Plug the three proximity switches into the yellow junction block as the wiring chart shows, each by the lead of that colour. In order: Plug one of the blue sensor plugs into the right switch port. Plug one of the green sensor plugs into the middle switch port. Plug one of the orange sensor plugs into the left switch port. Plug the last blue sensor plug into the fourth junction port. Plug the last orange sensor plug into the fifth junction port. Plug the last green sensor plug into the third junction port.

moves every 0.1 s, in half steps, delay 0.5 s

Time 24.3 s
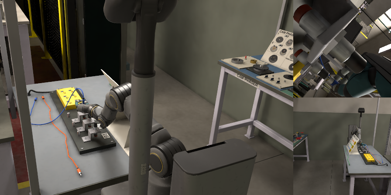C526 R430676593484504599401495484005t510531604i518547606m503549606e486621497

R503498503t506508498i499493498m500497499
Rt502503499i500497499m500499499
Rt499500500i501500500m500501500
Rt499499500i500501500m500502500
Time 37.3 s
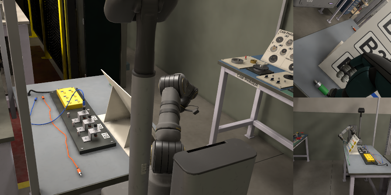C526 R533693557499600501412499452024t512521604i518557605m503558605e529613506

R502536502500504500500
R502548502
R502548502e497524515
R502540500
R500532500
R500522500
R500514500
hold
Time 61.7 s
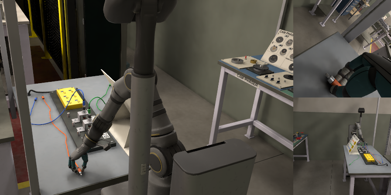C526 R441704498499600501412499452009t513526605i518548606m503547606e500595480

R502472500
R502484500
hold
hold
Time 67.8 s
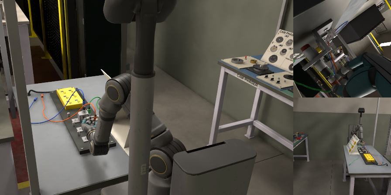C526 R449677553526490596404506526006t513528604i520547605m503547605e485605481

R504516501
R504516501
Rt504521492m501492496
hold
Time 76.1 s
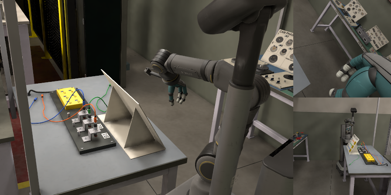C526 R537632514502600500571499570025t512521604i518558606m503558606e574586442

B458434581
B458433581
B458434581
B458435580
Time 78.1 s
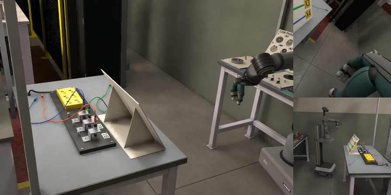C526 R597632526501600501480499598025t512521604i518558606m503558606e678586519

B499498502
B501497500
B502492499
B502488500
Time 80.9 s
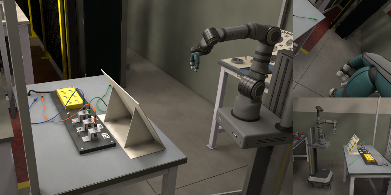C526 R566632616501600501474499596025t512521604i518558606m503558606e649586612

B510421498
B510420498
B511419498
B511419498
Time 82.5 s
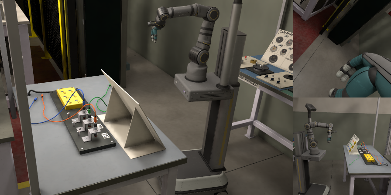C526 R519632739501600501476499597025t512521604i518558606m503558606e602586733

B508434498
B508437498
B508440499
B508442499
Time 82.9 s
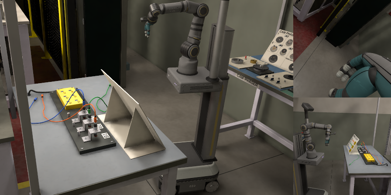C526 R508632768501600501476499597025t512521604i518558606m503558606e591586762

B507445498
B507448498
B506451499
B506454499
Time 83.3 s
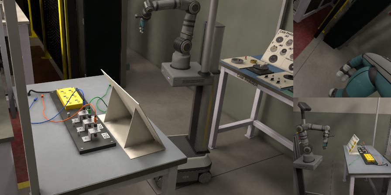C526 R499632793501600501477499597025t512521604i518558606m503558606e582586787

B505457499
B505461499
B505465499
B505469499
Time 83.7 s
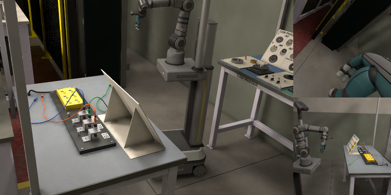C526 R491632815501600501477499597025t512521604i518558606m503558606e574586809

B504472500
B503476500
B502480499
B502484499
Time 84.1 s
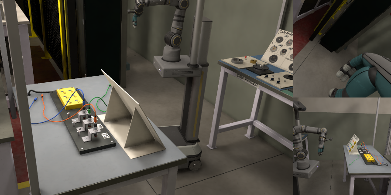C526 R485632831501600501477499597025t512521604i518558606m503558606e568586826

B502487500
B501491500
hold
hold
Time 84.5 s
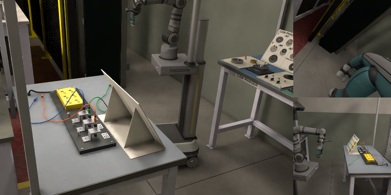C526 R482632842501600501478499597025t512521604i518558606m503558606e564586837

hold
hold
hold
hold
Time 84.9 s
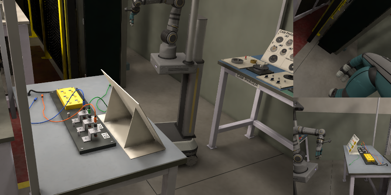C526 R480632846501600501478499597025t512521604i518558606m503558606e562586842

B502498503
B504493509
B507488516
B511484522
B514480528
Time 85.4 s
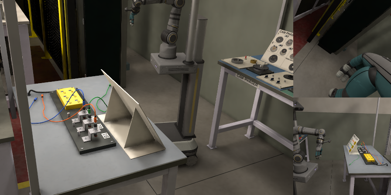C526 R480632846501600501478499597025t512521604i518558606m503558606e562586842

B517476535
B520472541
B523468546
B526464551
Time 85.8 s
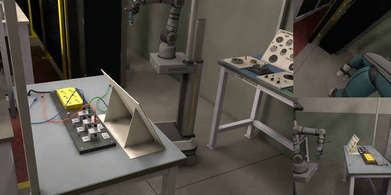C526 R478632846501600501475499597025t512521604i518558606m503558606e560586844

B528460557
B531457562
B534454567
B537451571
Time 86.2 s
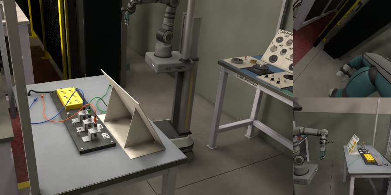C526 R469632845501600501466499594025t512521604i518558606m503558606e551586851

B539449575
B540447578
B542445582
B544442585
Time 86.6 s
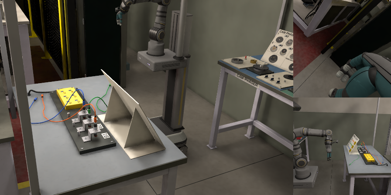C526 R454632843501600501452499588025t512521604i518558606m503558606e534586862

B545441587
B546440588
B547439590
B548438591
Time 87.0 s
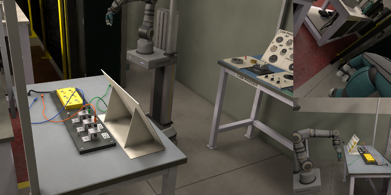C526 R435632835500600502435499576025t512521604i518558606m503558606e510586871

B548438591
B548439591
B547439591
B547439590
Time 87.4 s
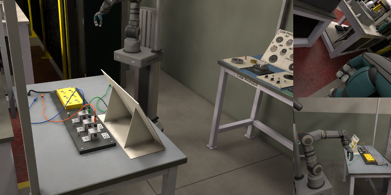C526 R416632822500600502418499558025t512521604i518558606m503558606e479586874

B546440588
B545441586
B544443584
B542445582
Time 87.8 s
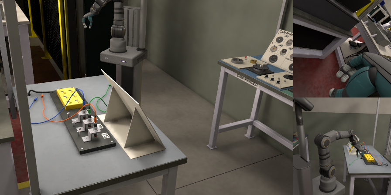C526 R399632804500600502406499535025t512521604i518558606m503558606e447586870

B541447579
B538449575
B536451571
B534454566
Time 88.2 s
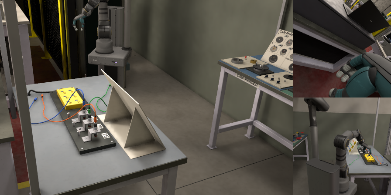C526 R388632782499600501401499510025t512521604i518558606m503558606e418586859

B532457562
B529461557
B526464552
B523468546
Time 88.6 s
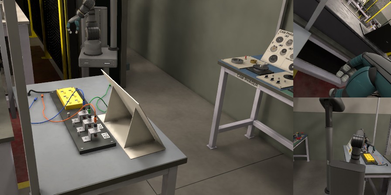C526 R384632761499600501401499488025t512521604i518558606m503558606e396586842

B519472540
B516476534
B514480529
B511484522
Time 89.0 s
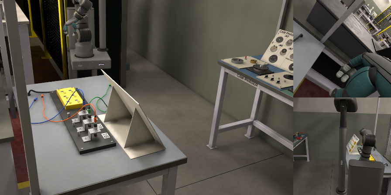C526 R383632743499600501405499470025t512521604i518558606m503558606e380586826

B507489516
B504494509
hold
hold
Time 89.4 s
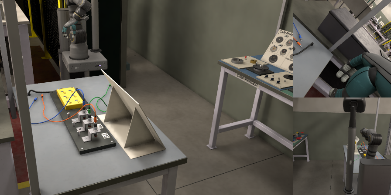C526 R385632732499600501409499459025t512521604i518558606m503558606e372586814

hold
hold
hold
R495502487493502506500
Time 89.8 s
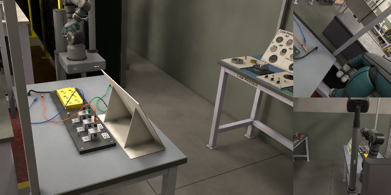C526 R386632728499600501411499454025t512521604i518558606m503558606e369586808

R490510472484504512500
R478530446476508520500
R469554423473510526500
R458572405471514535500
R452580394468518540500
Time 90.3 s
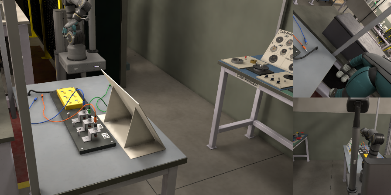C526 R386632728499600501411499454025t512521604i518558606m503558606e369586808

R444580387469522544500
R442576384470522541500
R439574380475522536500
R437574381481520527500
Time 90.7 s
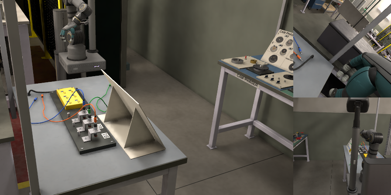C526 R383636720488599489410485459025t512521604i518558606m503558606e373585805

R433576382488516513500
R431578384498512498500
R431580384506510482500
R436584385513506468500
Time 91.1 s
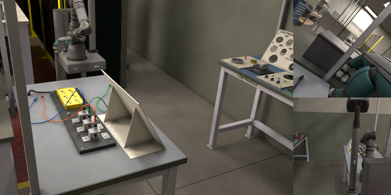C526 R373650700463589476413457475025t512521604i518558606m503558606e387586786

R441586392519502457500
R448586405524500450500
R457580428524498450500
R468570450523498454500
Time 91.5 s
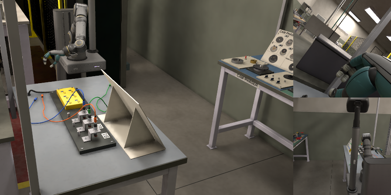C526 R362663679451583474416447489025t512521604i518558606m503558606e398598763

R479556470518496461500
R488544482514496470500
R493530489508498480500
R497520495505498487500
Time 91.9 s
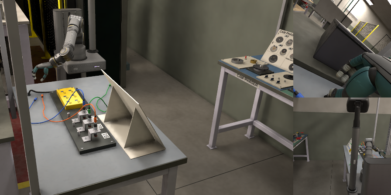C526 R352678661470594486406468487025t512521604i518558606m503558606e390614745

R498510498
R498504500
hold
hold
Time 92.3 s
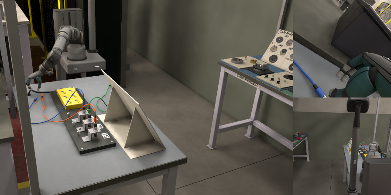C526 R348690654493600499402493484025t512521604i518558606m503558606e380628738

hold
hold
hold
hold
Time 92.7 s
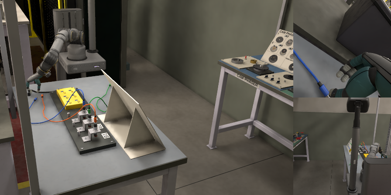C526 R348692653499600501402499483025t512521604i518558606m503558606e378631736

R500518502
R503536503500502500500
R503550503
R502548502
R500540500
R500532500
R498522500
R498516500
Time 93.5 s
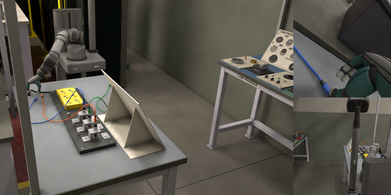C526 R348696654499600501401499483025t512521604i518558606m503558606e378632736

hold
hold
hold
R500504500502500500500t500505500i500495500m500495500
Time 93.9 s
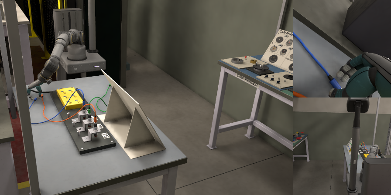C526 R348703654499600501401499483025t512521604i518558606m503558606e378635735

hold
Rt500505500i500494500m500495500
Rt500504500i500494500m500494500
Rt500504500i500493500m500495500
R502504500t500504500i500493500m500494500
R502500500t500504500i500492499m500494500
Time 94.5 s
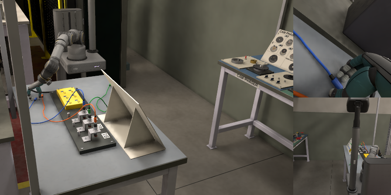C526 R348704654499600501401499483024t512521604i518557605m503557605e378637735

R504496499t500499500i500497499m500494500
R502488500t500504499i500495498m500499499
R500476502t501510497i499494498m500499498
R498466502t501514496i499493498
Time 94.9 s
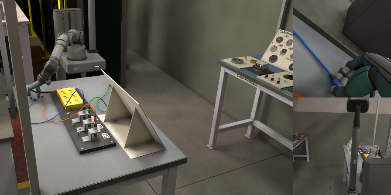C526 R348704654499600501401499484012t513527604i518552606m503550606e378637735

R498458500t502512496m500498498
R500458500i500492497m500496498
R500460500t502510497
R500472500
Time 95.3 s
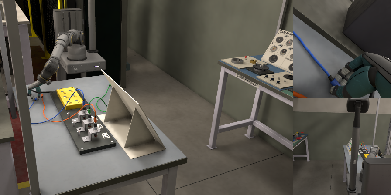C526 R348704654499600502401499483009t512525605i518548606m503546606e378637735

R498484500
hold
hold
hold
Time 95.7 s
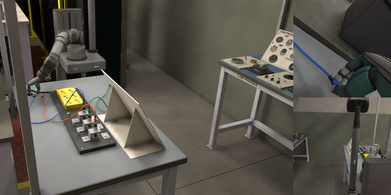C526 R348697654499600502401500483007t512528604i518549606m503548605e377633736

R504482501494502501500
R513464501486504503500e518456515
R530444506475508508500e535426529
R551436507463510510500
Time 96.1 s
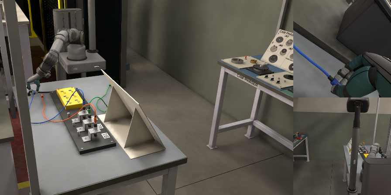C526 R348694654499600502401500483007t512528604i518548606m503547605e377632736

R576430510452510513500
R598434507444506514500
R613442502440502515500
R622456496439498513500
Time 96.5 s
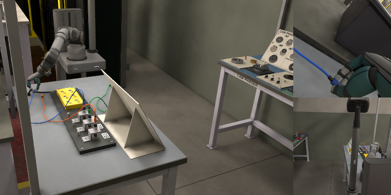C526 R349690654498600497401498485007t512528604i518548606m503547605e378628737

R620472486439494511500
R616486478438490508500
R608498472437488504500
R602506469438490499500
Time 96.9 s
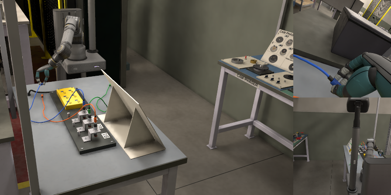C526 R362678654490594468401487492007t512528604i519548606m503547605e388613746

R593514467437492493500
R587520466437494491500
R576528465436496488500e562592486
R566532467437500485500
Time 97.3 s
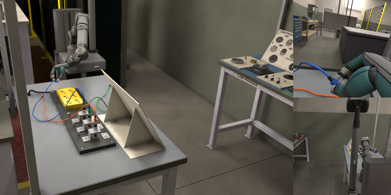C526 R383673651487575435403478495007t513528604i519548606m503547605e402609753

R555536469442502486500
R541536474450504487500
R528534477463502490500
R516530480478502493500
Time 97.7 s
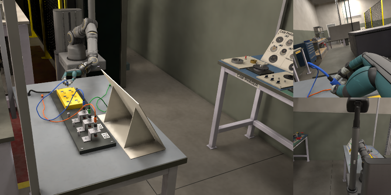C526 R400675644492545411402480498007t513528604i519548606m503547605e413618753

R507524484489500498500
R502518489496500499500
hold
hold
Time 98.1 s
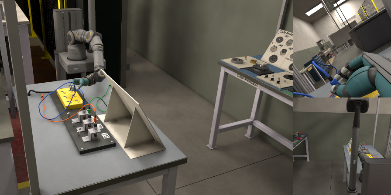C526 R410680638493514401401489505007t513528604i519548606m503547605e420637749

hold
hold
hold
R498508498
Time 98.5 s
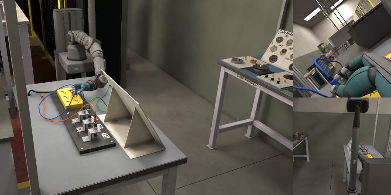C526 R412684635493507400401492506007t513528604i519548606m503547605e419648746

R495516497
R495520497
R497514497
R500510498
R500508500
R498510500
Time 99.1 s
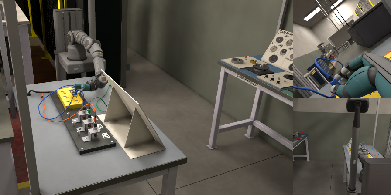C526 R412685635493507400401492506007t513528604i519548606m503547605e418649746

R498510500
R498508498
R500508498
hold
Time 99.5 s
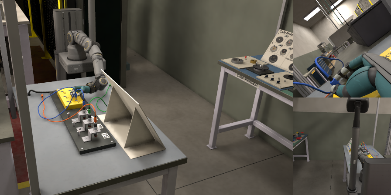C526 R411688635493507400401492506007t513528604i519548606m503547605e417652745

hold
hold
hold
hold
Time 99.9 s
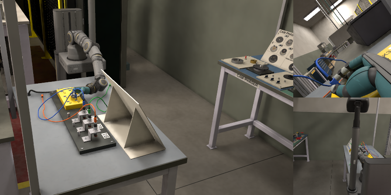C526 R411689635493507400401492506007t513528604i519548606m503547605e417654745

Rt499511496m501497499
hold
R500502502506500501500
R501500504514500499500
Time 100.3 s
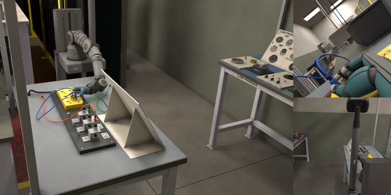C526 R411689635493506400401492506007t514528604i519548606m503547605e417654745

R501498506522500499500
R502496508526500498500
R502498508522500499500
hold
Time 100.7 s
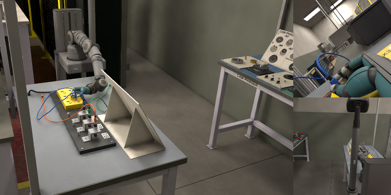C526 R411689635493506400401492506007t514528604i519548606m504547605e417654745

hold
hold
hold
hold
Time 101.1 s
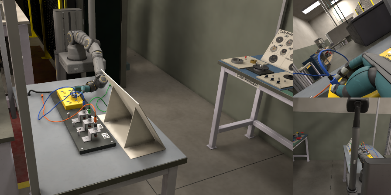C526 R412689636493519402400491505007t513528604i519548606m504548605e418648745

R498500498t501515495i498489496m500494498
R496500499t502520492i498485494m500492496
Rt502521492
hold
R498504498t502519492m500495497
R498506498t501518493
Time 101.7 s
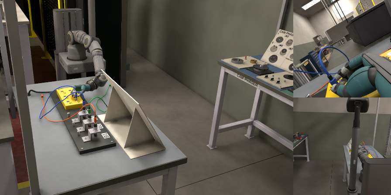C526 R412689636493522403400491505006t513530604i519548606m504547605e418645746

R498510500
R498512500
R498514498
R498514498
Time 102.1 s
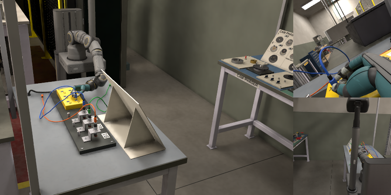C526 R411689636493522403400492505003t513531604i518547606m503546605e418645746

R499516496
R500518498
R500520498
R500520498
